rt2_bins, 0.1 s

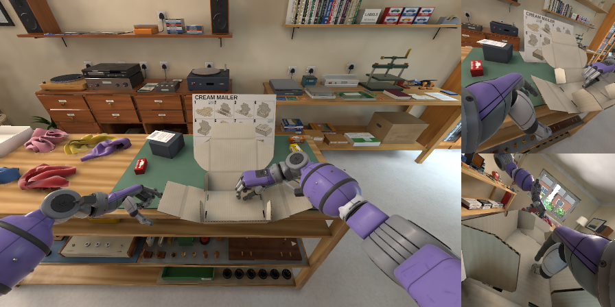R 545 -41 869, 1 38 -92, 2 92 38, 0, tips 15 36 123, 16 58 125, 6 44 74, -10 40 66. L 478 235 896, -10 -70 -71, -99 11 2, 51, tips 15 -2 124, 15 -92 126, 6 -44 74, -10 -40 66. Base. Head 0 38. Camera 153 1 1370, 79 0 -61, 0 -100 0

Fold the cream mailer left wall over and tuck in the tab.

0 128 129 132 128 129 125 190 128 128 128 128 128 128 128 128 128 128 128 128 128 128 128 128 128 128 120 128 128 128 128 128 128 128 128 128 128 128 128 128 128 128 128 128
